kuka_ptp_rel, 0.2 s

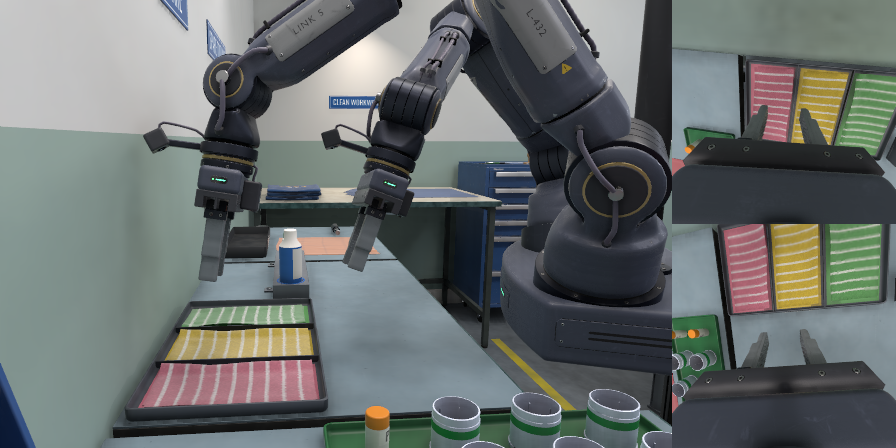R joints -44 58 20 87 -51 44 69, 381 245 133, 28 25 -93, 39 -91 -13, 45. L joints -9 35 -29 86 -16 50 18, 531 363 137, 9 19 -98, 38 -91 -14, 46. Torso joints 507. Base. Camera 213 890 291, 29 -94 -16, -96 -29 0

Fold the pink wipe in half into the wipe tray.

R: PTP_REL {A1 1.17, A2 -4.44, A3 0.94, A4 5.20, A5 -0.50, A6 1.16, A7 0.84}
R: GRIP(49.1)
L: PTP_REL {A1 -0.67, A2 -2.66, A3 0.18, A4 1.21, A5 0.24, A6 1.03, A7 -0.38}
L: GRIP(49.9)
SET_torso({t1 -0.8})
